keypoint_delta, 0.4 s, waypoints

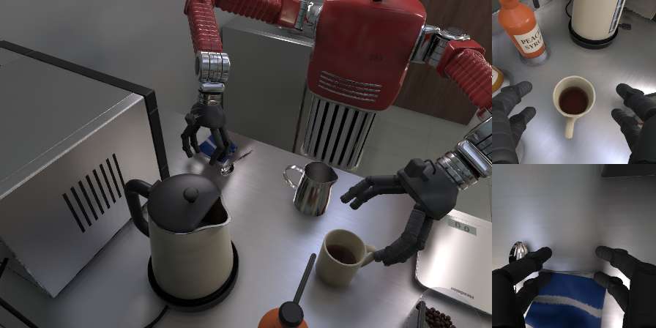R -89 588 648, -10 96 -28, -89 4 45, 53, tips 19 -34 147, 18 35 147, -18 34 146, -18 -38 147. L 234 457 328, -67 73 -15, -22 0 97, 104, tips 18 60 147, 18 -60 147, -18 -59 147, -18 59 147. Camera 609, 3 69 72, 100 -4 0

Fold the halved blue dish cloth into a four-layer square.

R498494501506500498498501502t500500500i500500500m500513502r500502500 L496511499499499505501500496t500499500i500500500m500500500r500500500
